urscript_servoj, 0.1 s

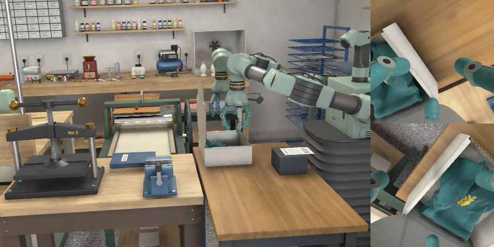R joints 111 25 -95 70 -117 124 84, 580 -169 173, 0 0 -100, -14 99 0, 103, tips 0 -60 147, 52 30 147, -52 30 147. L joints 109 21 -90 72 -120 127 97, 567 122 180, 1 0 -100, 0 100 0, 56, tips 0 36 147, 31 -18 147, -31 -18 147. Torso joints 266. Base. Camera 859 1611 622, -6 -96 -27, -100 7 -3
servoj([1.9375, 0.4308, -1.6659, 1.2132, -2.0363, 2.1654, 1.4613]) # right
rq_move(70) # right
set_thumb([0.000, -0.060, 0.147]) # right
set_index([0.052, 0.030, 0.147]) # right
set_middle([-0.052, 0.030, 0.147]) # right
servoj([1.9103, 0.3648, -1.5719, 1.2534, -2.1022, 2.2211, 1.6962]) # left
rq_move(155) # left
set_thumb([0.000, 0.036, 0.147]) # left
set_index([0.031, -0.018, 0.147]) # left
set_middle([-0.031, -0.018, 0.147]) # left
set_torso([0.266])
set_base([0.000, 0.000, 0.0000])

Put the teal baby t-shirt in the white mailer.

servoj([1.9250, 0.3553, -1.6647, 1.1610, -2.0292, 2.1425, 1.4087]) # right
rq_move(68) # right
set_base([0.000, 0.000, 0.0001])
